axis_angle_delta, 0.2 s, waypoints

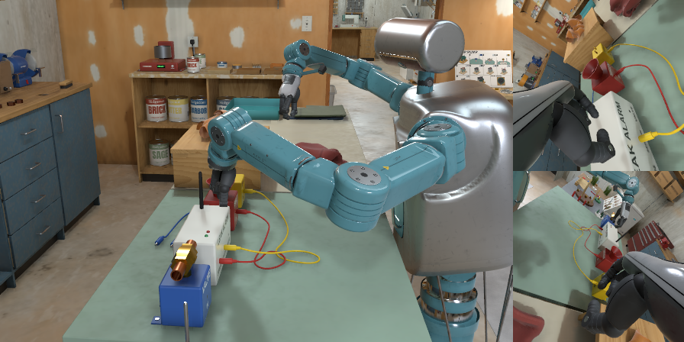R 481 -228 222, 0 0 -100, 21 98 0, 12, tips 17 27 106, 18 66 108, 6 43 74. L 560 295 144, 12 5 -99, -41 91 0, 13, tips 17 -27 106, 17 -67 108, 7 -44 74. Camera 262 1313 570, 20 -93 -32, -98 -21 0

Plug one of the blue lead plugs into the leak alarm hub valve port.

right position: 0.0 0.0 0.0; gripper: 1.3; thumb: 0.0 0.0 0.0; index: 0.0 0.0 0.0; middle: 0.0 0.0 -0.1
left position: 3.3 -0.3 3.7; rotation: -0.10 0.20 0.98 9.2; gripper: 1.2; thumb: 0.0 0.0 0.0; index: 0.0 0.0 0.0; middle: 0.0 0.0 0.0
